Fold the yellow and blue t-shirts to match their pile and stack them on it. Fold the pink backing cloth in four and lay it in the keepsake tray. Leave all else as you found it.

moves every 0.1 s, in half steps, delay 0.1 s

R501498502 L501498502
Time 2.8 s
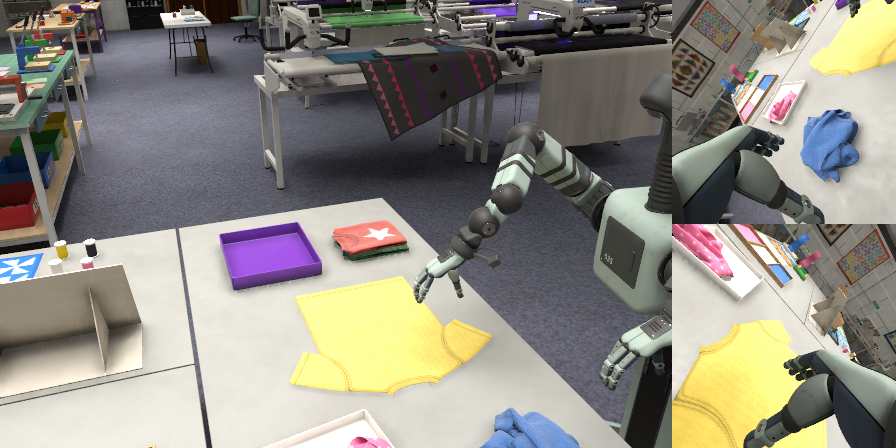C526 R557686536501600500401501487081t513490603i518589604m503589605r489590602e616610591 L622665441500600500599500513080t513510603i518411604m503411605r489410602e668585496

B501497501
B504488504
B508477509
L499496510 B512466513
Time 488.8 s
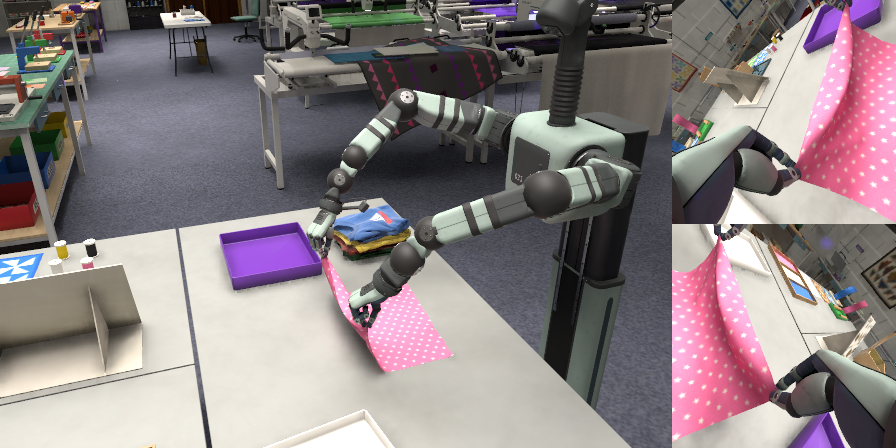C526 R488687591506600502429506429000t512536604i514543605m505538552r492536546e548601650 L512687511505600502598495481000t514467604i515456604m506462553r492464547e597605496

R479522494498500506500 L480520496499500504500
R479520494 L481520494499500504500
R481520494499500504500 L479520494498500506500
R483520495498500506500 L481520494
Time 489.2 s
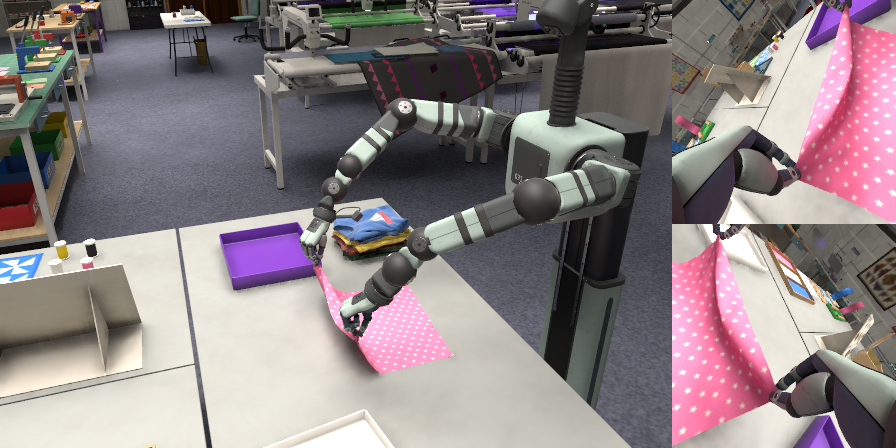C526 R483692589504600501429503430000t512536604i514543605m505538552r492536546e547606646 L507692510503600501598497481000t514467604i515456604m506462553r492464547e593610498

R483520495 L480518496499500504500
R483518495499500504500 L481516494499498504500
R490510497 L490512497499500504500
R498502499
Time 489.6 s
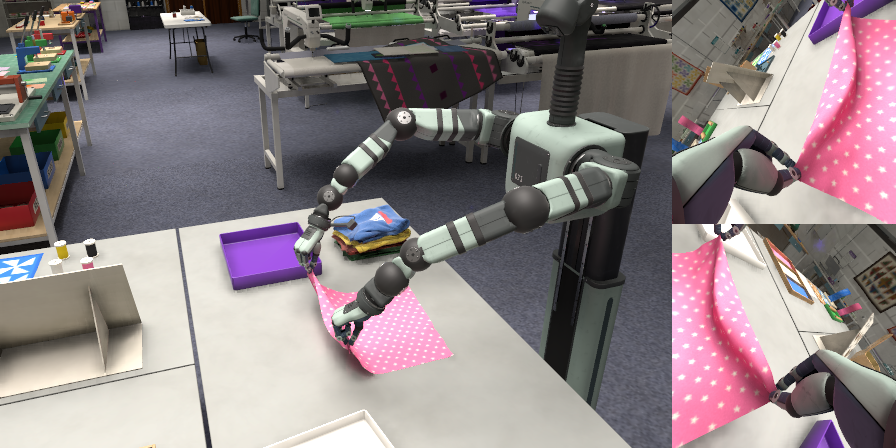C526 R478697588501600500429501429000t512536604i514543605m505538552r492536546e546612642 L502696508500600500598500481000t514467604i514456604m506462553r492464547e590615502

hold
hold
L502496501
hold
hold
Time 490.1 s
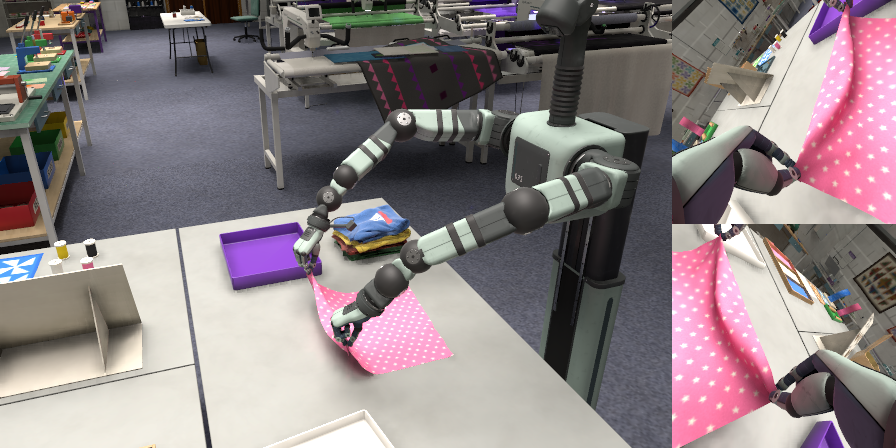C526 R478697588501600500429501429000t512536604i514543605m505538552r492536546e546613642 L502697508500600500598500481000t513467604i514456604m506462553r492464547e590616502

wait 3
R513488504499500502500 L513488504499500502500
R525476508498500506500 L522476505499500504500e517486478
R531472509498500506500e503476532 L525472506498498506500
R531474509498500506500 L527472508498500506500
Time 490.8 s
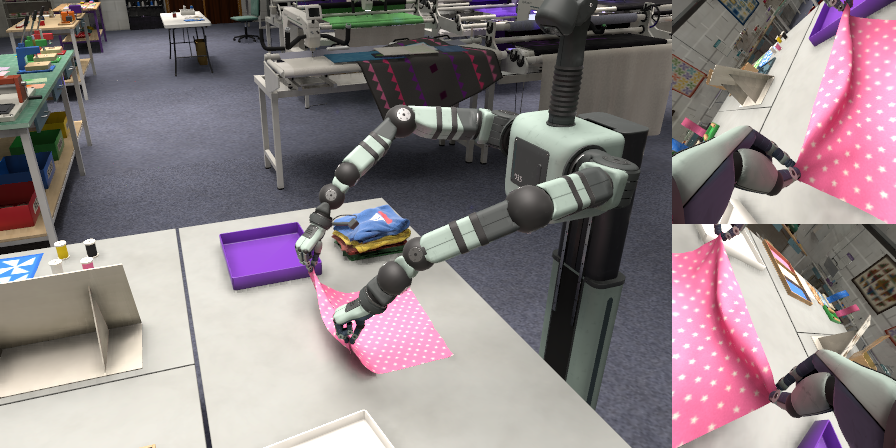C526 R480695588499600500429499429000t512536604i514543605m505538552r492536546e546610645 L504694509498600499598501481000t513467604i514456604m506462553r492464547e592614499

R529478509498500506500 L527476508498500506500
R531482509499500504500 L525480506498500506500
R533484510499500504500 L525484506499500504500
R532486512498500506500 L527488506499500504500
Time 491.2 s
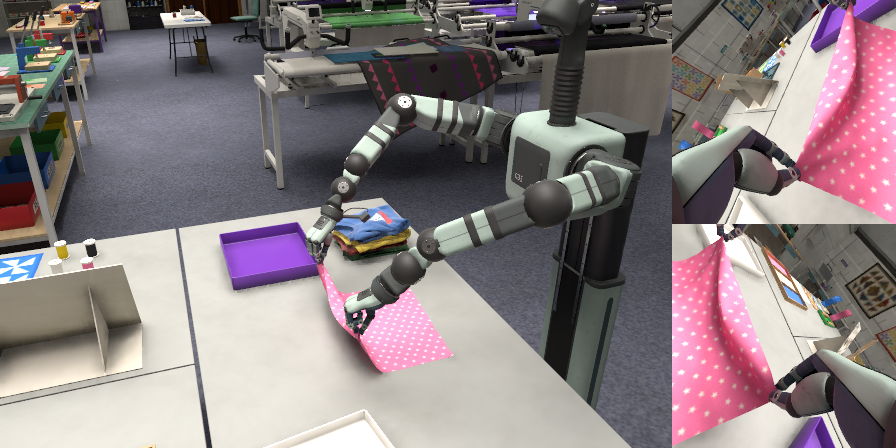C526 R486690590495600498429495429000t512536604i514543605m505538552r492536546e547604652 L509689510494600498598506481000t513467604i514456604m506462553r492464547e597609494

R532490512498500506500 L529490509498500506500
R532492512498500506500 L529492509498500506500
R534492511498500506500 L527490508498500506500
R537492509498500506500 L529492509498500506500
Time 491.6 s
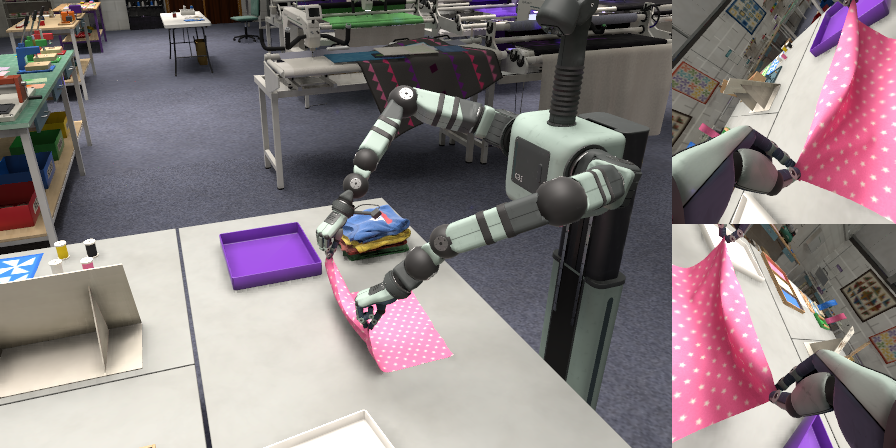C526 R493688593490599497430491430000t512536604i514543605m505538552r492536546e549600658 L515687512490599497598509481000t513467604i514456604m506462553r492464547e602606490

R537492509498500506500 L530492511498500506500
R539494510498500506500 L531492509498500506500
R539494510498500506500 L533496510498500506500
R539494510498500506500e507502525 L533496510498500506500e522508482
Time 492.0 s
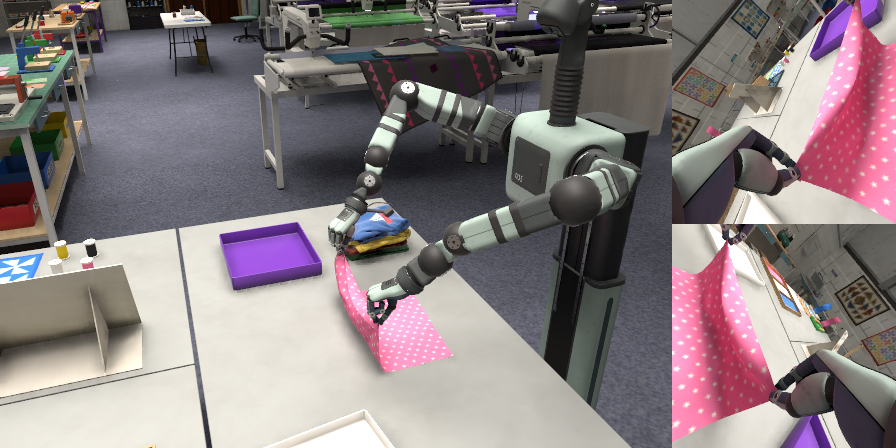C526 R500686594486599496430487430000t512536604i514543605m505538552r492536546e551597663 L521686514486599495597513481000t513467604i514456604m506462553r492464547e607605486

R538496512498500506500e507504525 L533496510498500508500e522508484
R538498512498500506500 L533498510498500508500
R539500510498500508500 L533500510498502506500
R541506510498500508500 L535506509498500506500
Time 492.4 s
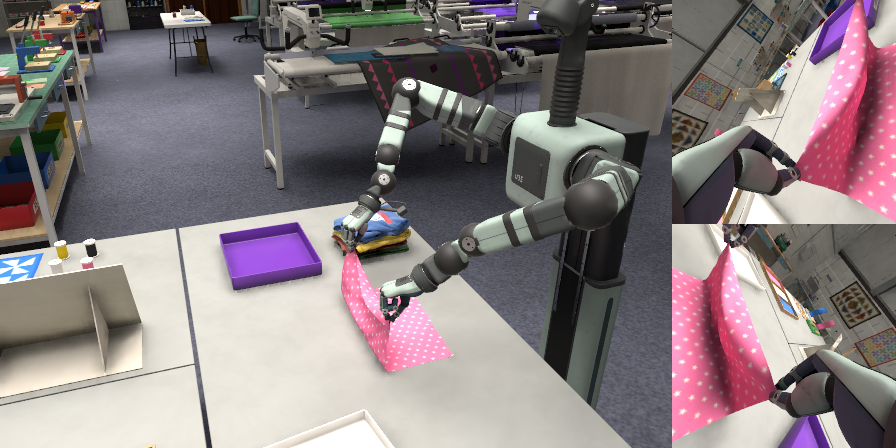C526 R508685597481598494431483430000t512536604i514543605m505538552r492536546e553597669 L527685516480598494596518481000t513467604i514456604m506462553r492464547e612605483

R540512512498500508500 L534510511498500508500
R541518515498500506500 L534514511498500508500
R540520512498500506500 L534518511498500506500
R541520510498500508500 L534520511498500506500
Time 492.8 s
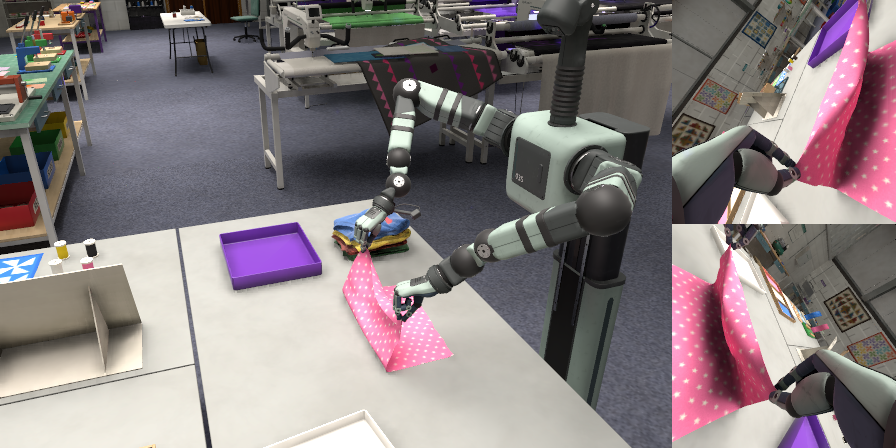C526 R517688599476597493432478430000t512535604i514543605m505538552r492536546e554599673 L534687518475597492595523480000t513466604i514456604m506462553r492464547e617607480

R541522510498498508500 L535522509498500508500
R541524510496498507500 L535522509498500508500
R536522511496500507500 L531522507500500508500
R533520510498500508500 L529522509498500508500
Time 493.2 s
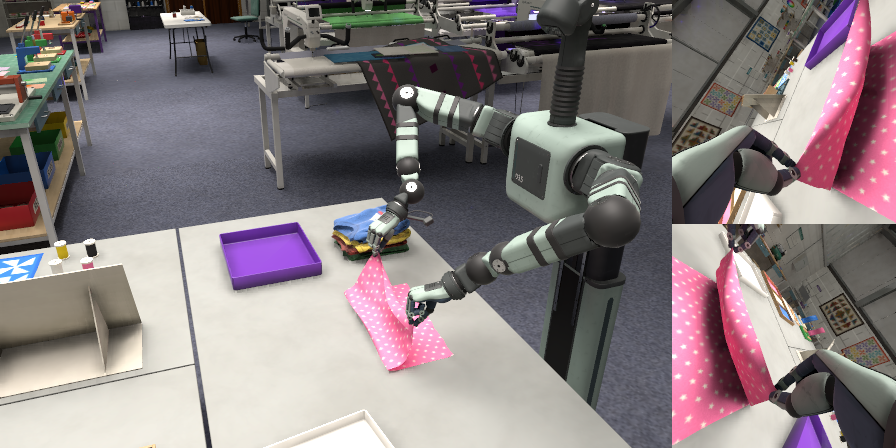C526 R525693601471595491433473430000t512535604i514543605m505538552r492536546e554605677 L541692519471595490594527480000t513466604i514456604m506462553r492464547e620612477

R529522507498500506500 L525522506498500506500
R529524507499500504500 L525522508499500504500
R529526507499500504500 L523522507498500506500e507534496
R527526506498500506500 L523526507498500506500
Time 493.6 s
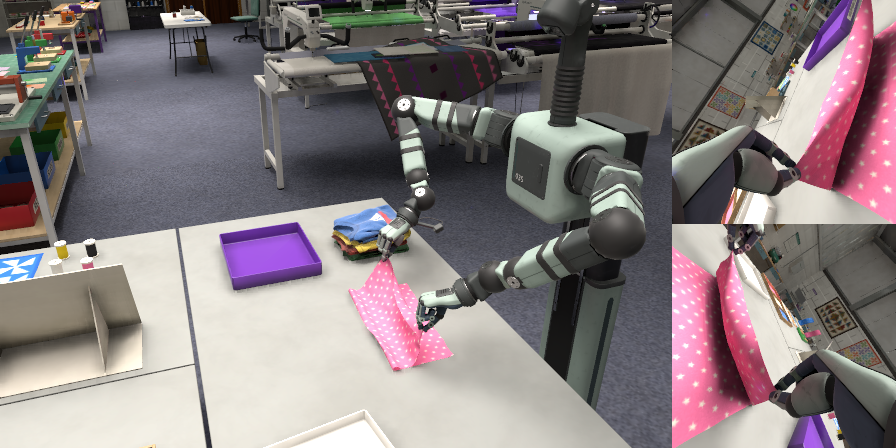C526 R532698603467594490435469431000t512535604i514543605m505538552r492536546e553614679 L547697521467594489593531480000t513468604i515457604m506462553r492464547e622617476

R523526507498500506500 L521528506499500504500
R524526505498500506500 L521528506499500504500
R524526505 L519526506498500506500
R522524505498500506500 L517526505
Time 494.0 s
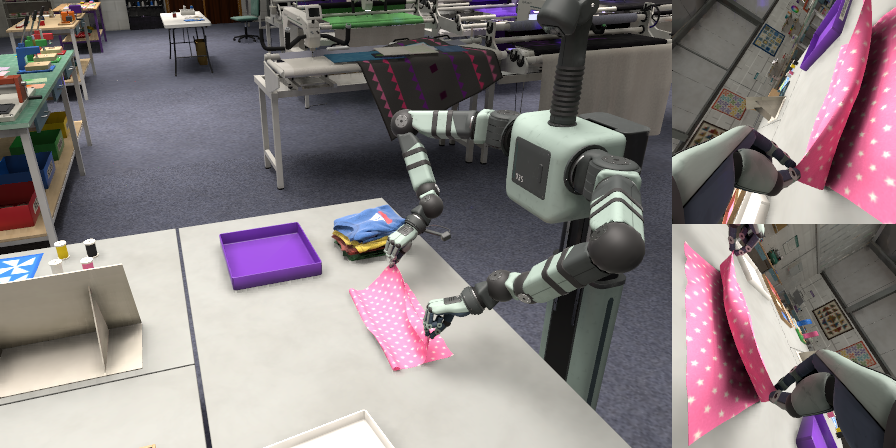C526 R537704604464592489436466431000t512535604i514543605m505538552r492536546e553625678 L551703522464592488592534479000t513467604i515456604m506462553r492464547e623624476

R520522504 L515526505501502504500
R517522505498500506500 L515522507500502506500
R515520505 L513518506498500506500
R513518504499500504500 L511516504
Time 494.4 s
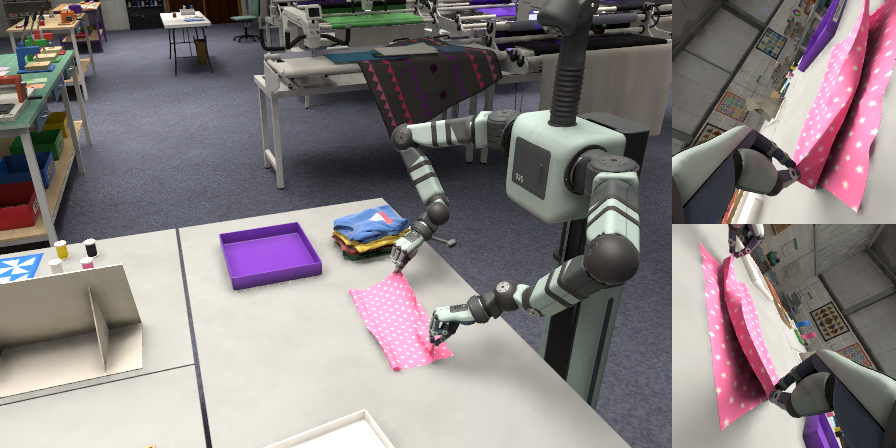C526 R540709605461591488437464432000t512535604i514543605m505538552r492536546e554635676 L554709523460591488590537479000t513467604i515456604m506462553r492464547e622631477

R511518504499500504500e513536500 L512516502499500504500
R514518502499500504500e517538507 L511516504499500504500
R511516504499500504500e517534507 L510516503499500504500
R509512505497500503500e515526507 L510514503499500504500
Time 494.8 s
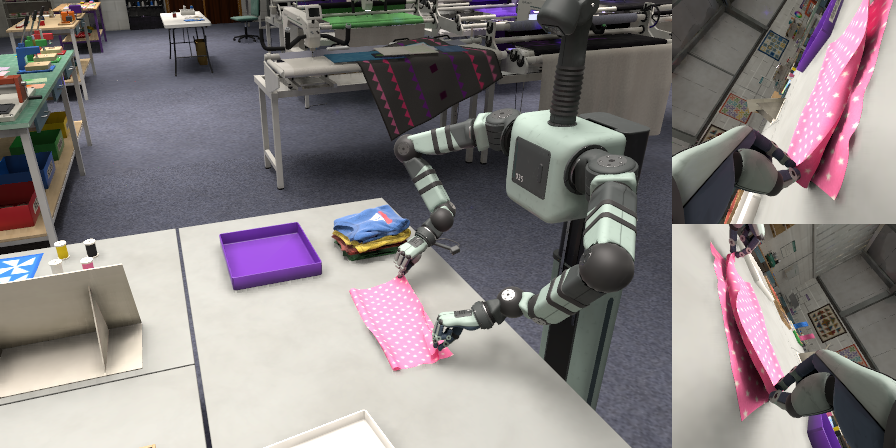C526 R543713606458590488438462432000t512535604i514543605m505538552r492536546e556643676 L557713524458590487589539478000t513467604i515456604m506462553r492464547e622635478

R510512503497500503500e513524504 L510514503499500504500
R508512500499500504500e511522504 L505512504499500504500
R504508499 L503506503
hold
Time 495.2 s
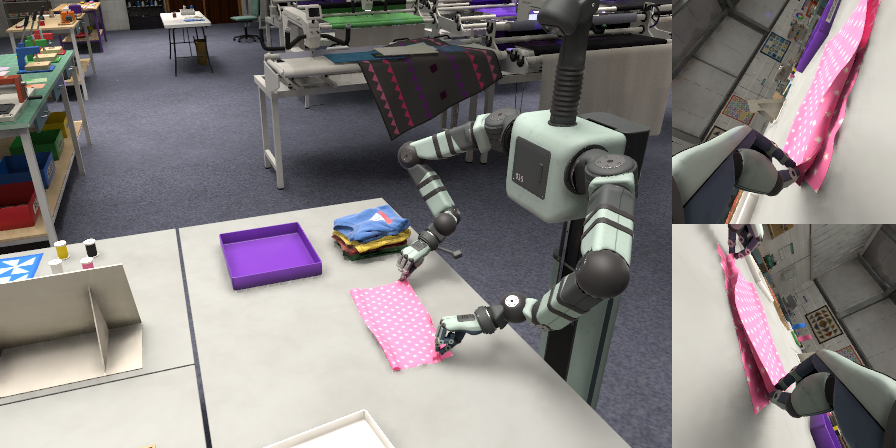C526 R544716606456589486439459432000t512535604i514543605m505538552r492536546e559649678 L558716524455588487588541478000t513467604i515456604m506462553r492464547e621639479

hold
L502500501
hold
R502502501501500496500 L501502502501500496500
R502504501502500492500 L501506504502500492500
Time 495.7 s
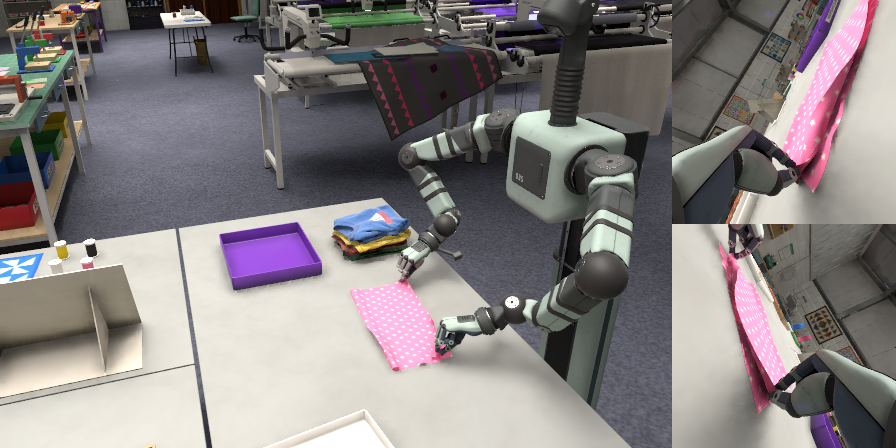C526 R544717606456589486439459432000t512535604i514543605m505538552r492536546e559649678 L558716524455589487588541478000t513467604i515456604m506462553r492464547e621640479

R502504501502500492500 L501506504503500490500
R501504502502500492500 L501504504502500492500
L501502502
R502500501501500498500 L501500502501500498500
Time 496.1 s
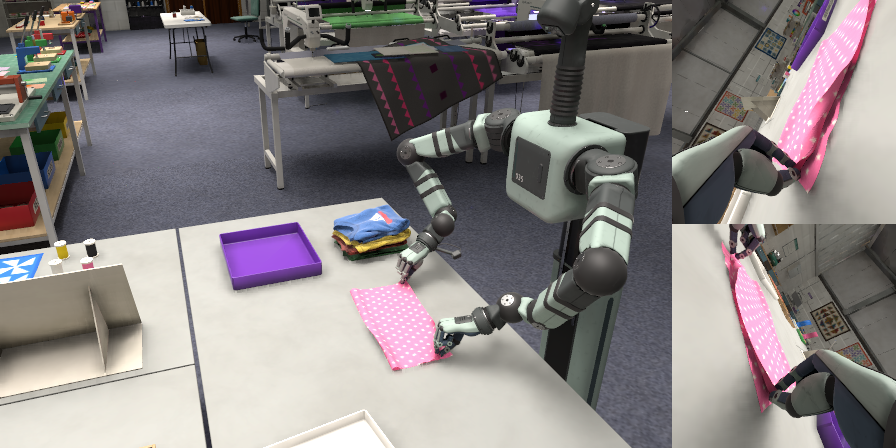C526 R544718606461591488436464432000t512535604i514543605m505538552r492536546e558646678 L558718525461591488591536479000t513467604i515456604m506462553r492464547e620638479

hold
L502498501
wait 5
R504498501501500498500t502510496i502490496m500500501r500500501 L502498501501500498500t501489496i501509496m500500501r500500501
R506498502502500494500t501505498i501496498m500499504r500499504 L500498500502500494500t500494498i500503498m500500502r500501504
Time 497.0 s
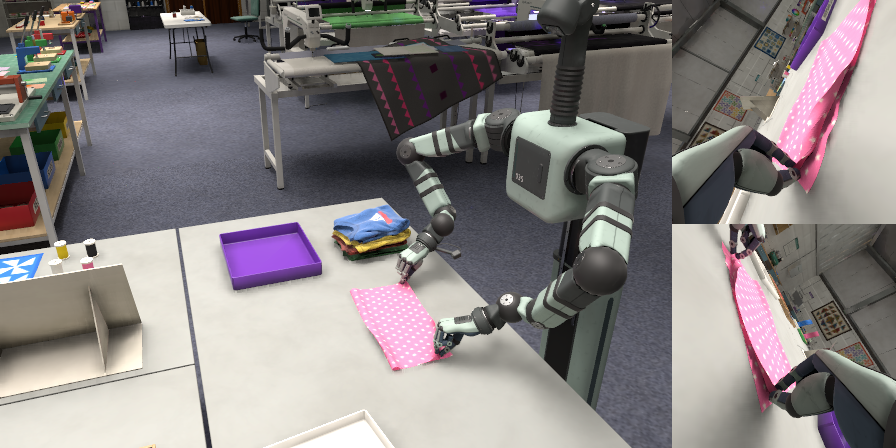C526 R544718606462592488436465432000t512535604i514543605m505538552r492536546e558646678 L558718525461591488591536479000t513467604i515456604m506462553r492464547e620637479

R505498504502500494500t501495500i499505500m500499508r500498508 L500496500502500494500t500504500i499494501m500501505r500502506
R503496503502500494500t500496501i499505501m500500507r500499506 L502496501502500494500t500504501m500501508r500501506
R504496501502500492500t500492501i498508501m500500505r500499505 L502496501502500492500t501508501i499492501r500501505
R504496501502500492500t500495501i499505501m500500503 L502498501502500492500t500504501i499496501
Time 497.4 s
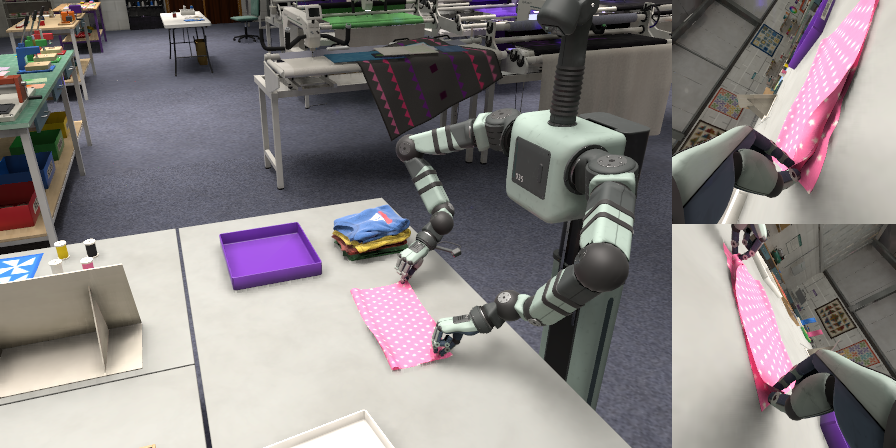C526 R545718607466593490435468431000t513532604i514546605m505537559r492535553e557643679 L558717525465593490592532479000t512469604i514452605m506463558r492466552e620635479

R504498501502500494500t500494500i499506500 L502498501502500494500t500505500i499495500m499500502
R504498501502500494500t500493500i499507500 L502498501502500494500t500507500i500494500
Rt500491500i499509500 Lt500509500i500492500m500500501
Ri500507500
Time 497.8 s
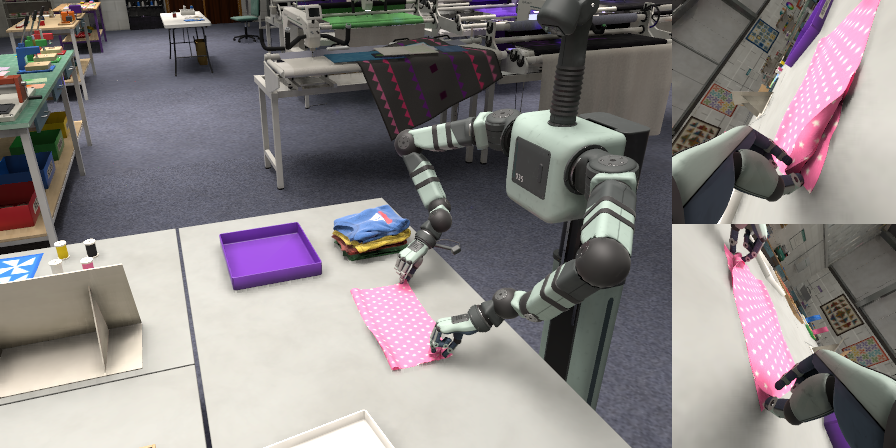C526 R545717607470595491433473431007t512525604i513553606m505537562r492534555e556639680 L558717525470595491594528480008t513476605i513446605m505463562r492466555e620632478

hold
hold
hold
R509498505500500494500 L502490501504496489500
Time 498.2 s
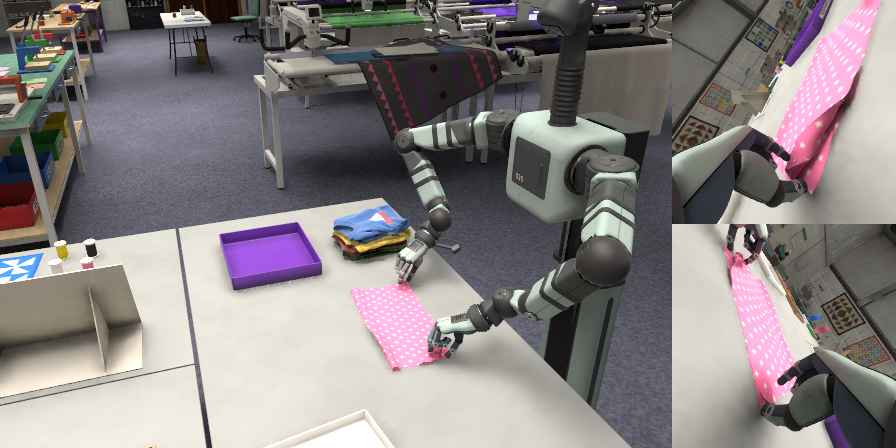C526 R545717607471595491433473431017t512519605i513560606m505537562r492534555e556638680 L558717525470595491594527480017t513482605i513440606m506463562r492466555e620631478

R516496509498498485500 L502482501507492477500t500500499
R518494510500498481500 L502480501510492476500t500499500
R516494509500500481500 L504482501510492474500i500501500e491464503
R513490506499500483500 L501482498508490473500
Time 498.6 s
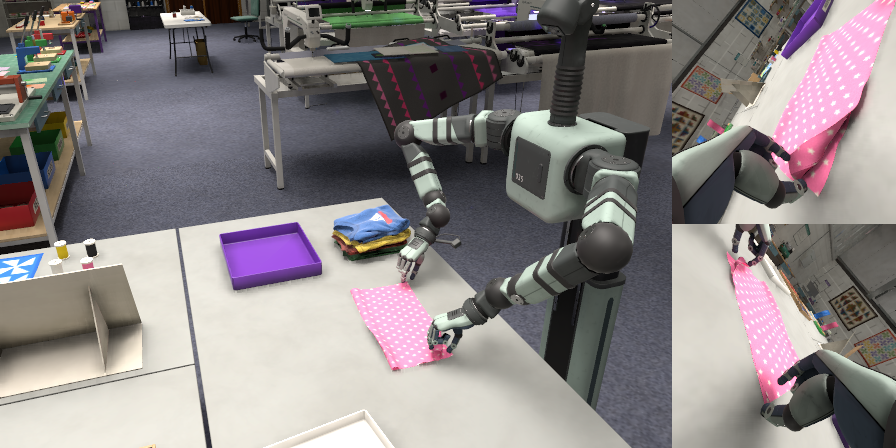C526 R548717608481598491431480430017t512519605i513560606m505537562r492534555e556633683 L558714525485599496598514486017t513481604i513440606m506463562r492466555e619624477

R509488505499500483500 L501482496508490475500
R506486502503500484500 L500484500505492485500
R504482499507500490500 L499486502
R503472497509498492500 L499488502501498498500
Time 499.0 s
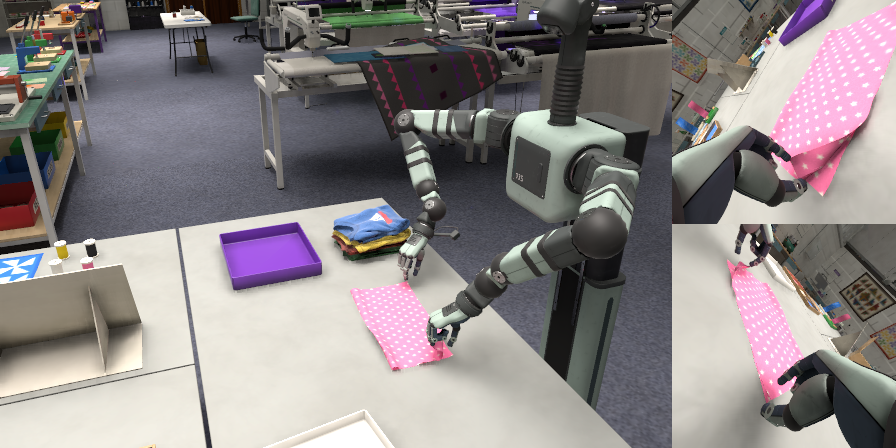C526 R550714609493599492429489430017t512519605i513560606m505537562r492534555e556625684 L558711525499600500600501492016t513481605i513440606m506463562r492466555e616618479

R502466494509500490500e488448478 L499486504500498500500e495496503
R502460492509500490500 L496488507500496500500e489494507
R504460493509500492500 L496490507
R503474497506500495500 L498492506
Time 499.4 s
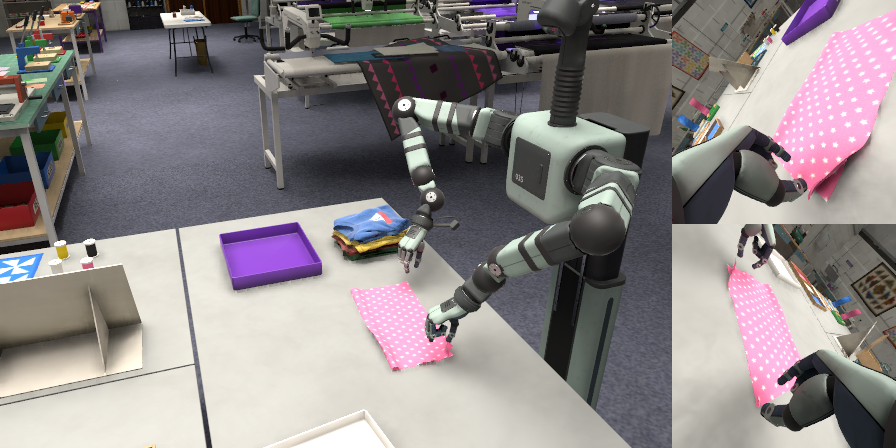C526 R550707607499600498429498429018t512519605i513560606m505537562r492534555e554614680 L557708526500600500600500495016t513481605i513440606m506463562r492466555e615616479

hold
hold
hold
R485492474503492503500 L509494499500510500500
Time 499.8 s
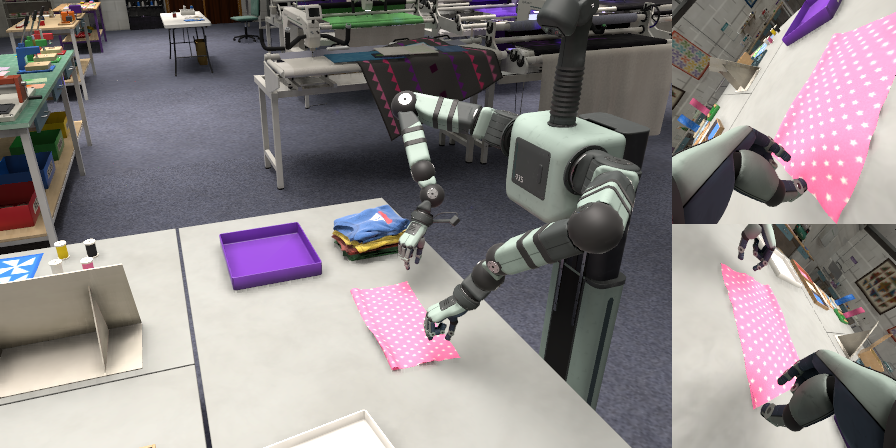C526 R551705607501600500429500429018t512519605i513560606m505537562r492534555e553609677 L557708527500600500600500495016t513481605i513440606m506463562r492466555e614615480

R466484446505482506500 L514488494500518500500t500501500i500499500
R462482432505480506500 L518488489500522500500
R464484434503480505500 L518488489500524500500
R465484437503478505500 L517488493500524500500
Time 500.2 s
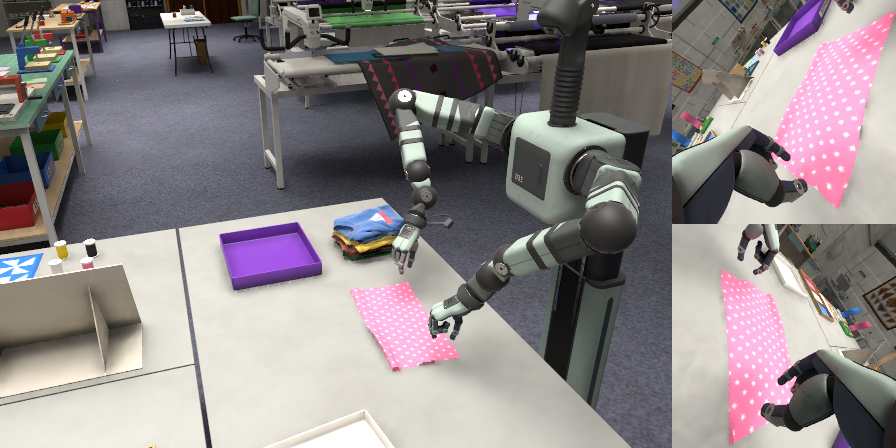C526 R544702596497600502438500421018t512519605i513560606m505537562r492534555e550605666 L560706525500600500598500481017t513482605i513440606m506463562r492466555e619614477

R466486441502478507500 L514490496500522500500
R469490443502480507500e491502453 L514492496500522500500
R472490441503480505500 L512492495500522500500t500501500
R476492442503480505500 L512494495500522500500
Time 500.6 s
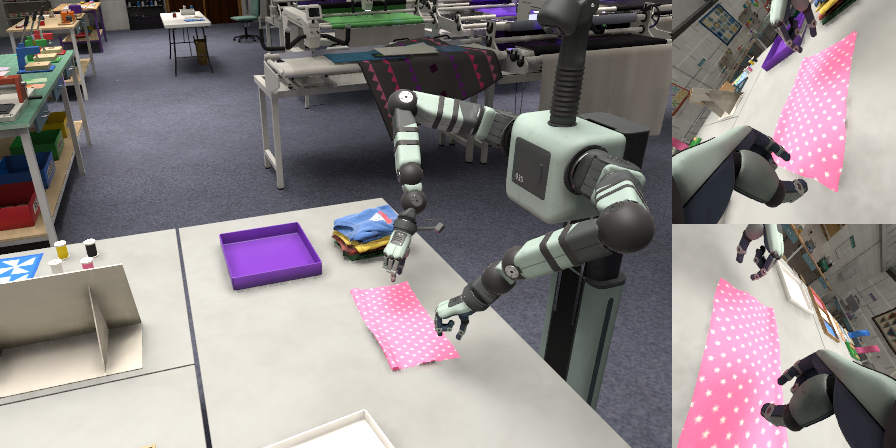C526 R536699582492600504452500412018t512519605i513560606m505537562r492534555e548603655 L562704524500600500593500464018t513482605i513439606m506463562r492466555e625613475

R480494444502480507500 L512496495500522500500i500499500
R483494445502478507500 L509494499500524500500
R485494445502478507500 L506494500500524500500
R489496446502480507500 L506496500500522500500
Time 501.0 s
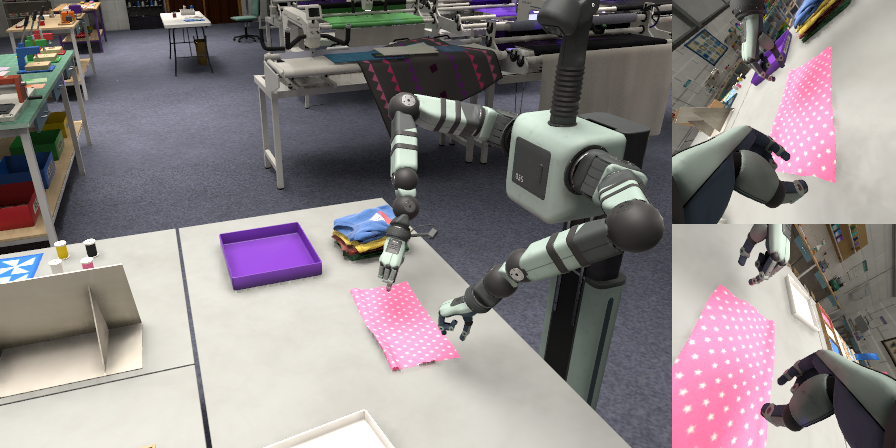C526 R531698569487599504467500406018t512519605i513560606m505537562r492534555e548602645 L564703523500600500586500448019t512482605i513439606m506463562r492466555e628612474

R494498446503480505500 L504498499500522500500
R496500444502482507500 L502500501500522500500e493502502
R498504445500484506500 L499500504500522500500t500501500
R502508444500484506500 L497502503498520499500
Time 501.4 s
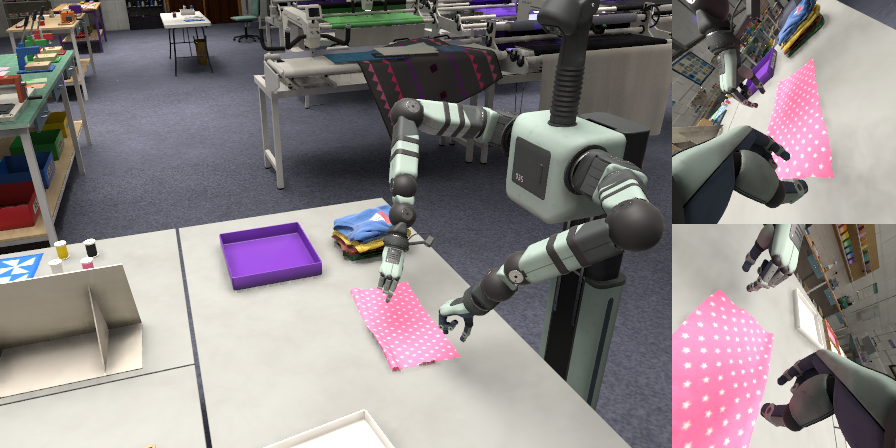C526 R529698556482598504481501402018t512519605i513560606m505537562r492534555e548604634 L565703522500600500576500435019t512482605i513439606m506463562r492466555e628612474

R504510445500484508500e506528454 L496504505498520499500
R507514442498484508500 L496506507500522500500
R510516440498484506500 L496508507500522500500
R510516440500484506500 L496510507500522500500
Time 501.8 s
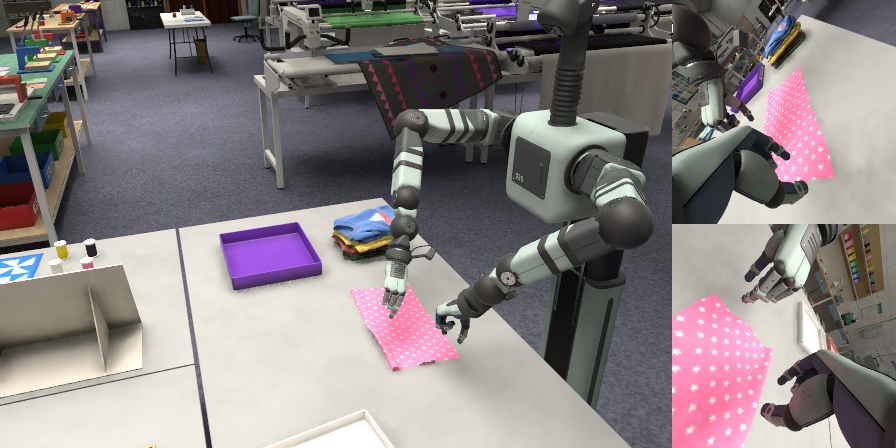C526 R530701543477597501493500400018t512519605i513560606m505537562r492534555e550609623 L563704523500600500564500423019t512483605i513439606m506463562r492466555e625611475

R511516443500484508500 L496510507500522500500
R510518447500484508500 L496510507500520500500
R509518450500484506500 L496510507500520500500i499499500
R507518456498484506500 L496510507500522500500
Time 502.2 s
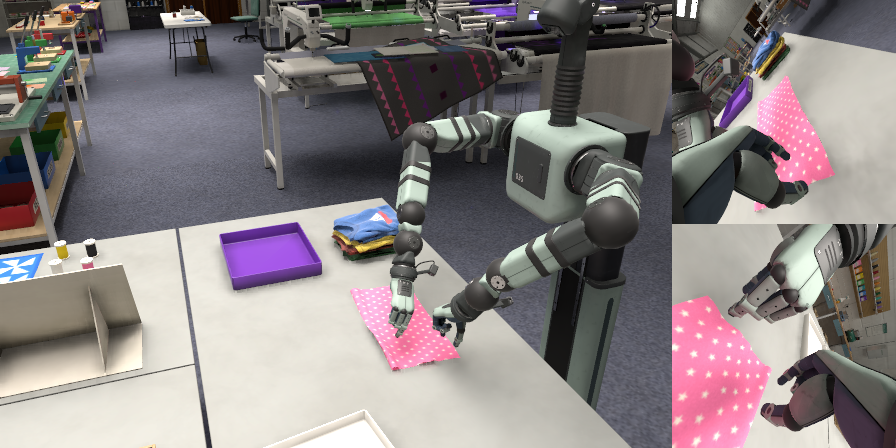C526 R532705530472596499505500400018t512519605i513560606m505537562r492534555e554615612 L562707524500600500551500414019t512483605i513439606m506463562r492466555e619611478

R506520460498484506500 L498510506500522500500i500499500
R503520470500484508500 L499512504500520500500
R503518476500484508500 L499512504499520502500
R501516484 L499512502
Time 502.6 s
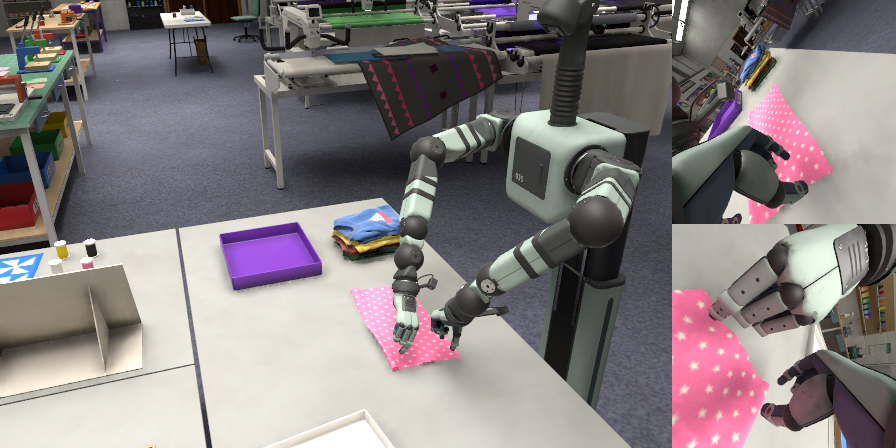C526 R532710521468594495518501402018t512519605i513560606m505537562r492534555e559622604 L561710524500600500536500407020t512483605i513438606m506463562r492466555e614612480

R499514489 L501514502500504500500
R499514491 L501516502
R500516494 L501518502
R501516496 L501516502e496516501
